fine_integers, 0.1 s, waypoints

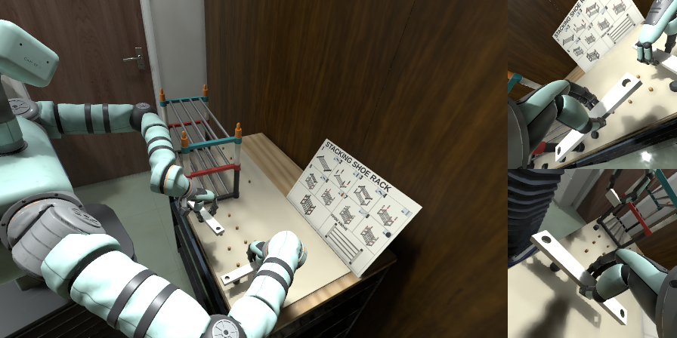R 434 -329 82, 0 0 -100, 18 98 0, 21, tips 13 23 104, 19 56 105, 5 56 105. L 382 -146 174, 0 0 -100, -100 2 0, 20, tips 12 -21 104, 21 -54 105, 6 -55 106. Base. Camera 88 -644 783, 56 58 -60, 75 -65 7
43406,-32917,8235,-2853,-31282,30,2051,1263,2323,10387,1929,5630,10533,479,5638,10464,38196,-14629,17353,22007,-22351,24,2045,1245,-2135,10433,2074,-5419,10543,595,-5461,10565,0,0,0

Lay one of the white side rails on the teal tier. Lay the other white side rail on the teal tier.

44195,-29254,11485,-2716,-31323,-2,689,1482,4315,9768,1805,4453,10196,453,4699,10125,38516,-11832,24437,22367,-21996,19,664,1470,-4378,9706,1887,-4329,10212,501,-4328,10116,-9,46,3
